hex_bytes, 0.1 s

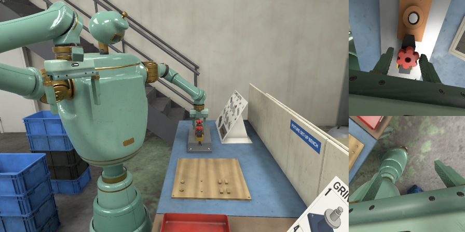R -268 138 608, 0 100 0, -64 0 -76, 110. L 135 494 1386, -1 100 0, 98 1 -18, 54. Base. Camera 588, -1 28 96, 100 4 0

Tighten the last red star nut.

800800800800800800000800800800800800800824800800800
